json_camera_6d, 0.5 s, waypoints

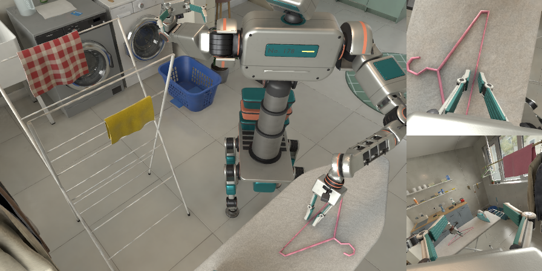R -66 -390 1116, 24 75 -61, -97 25 -6, 144. L 421 319 1223, -23 83 51, -68 -51 52, 23. Camera 2013, 0 -69 -73
{"right": {"position": [-0.066, -0.390, 1.116], "rotation": [-0.109, -0.608, -0.787, -0.966, 0.253, -0.062], "gripper": 0.144}, "left": {"position": [0.421, 0.319, 1.223], "rotation": [-0.696, 0.226, -0.682, -0.680, -0.513, 0.524], "gripper": 0.023}}

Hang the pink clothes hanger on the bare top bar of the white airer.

{"right": {"position": [-0.066, -0.390, 1.116], "rotation": [-0.109, -0.608, -0.787, -0.965, 0.253, -0.062], "gripper": 0.144}, "left": {"position": [0.420, 0.323, 1.225], "rotation": [-0.696, 0.227, -0.682, -0.680, -0.513, 0.524], "gripper": 0.000}}
